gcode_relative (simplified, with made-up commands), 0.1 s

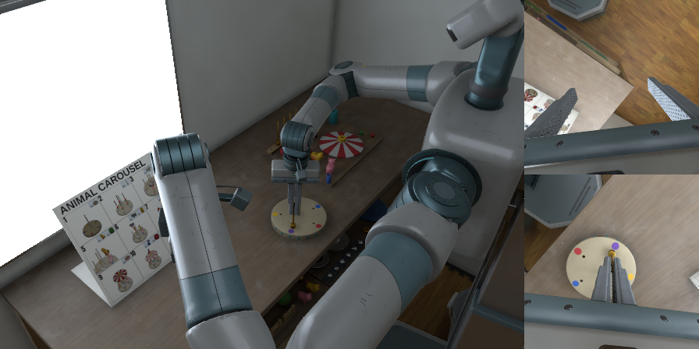R 453 -40 856, 0 0 -100, 89 46 0, 4. L 384 481 1154, 0 0 -100, -55 83 0, 128. Base. Camera 19 877 1818, 39 -67 -63, -86 -50 -1

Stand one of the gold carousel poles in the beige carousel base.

T1 G91 G1 X0.0 Y0.0 Z0.0 A0.0 B0.0 C0.0 S18.1
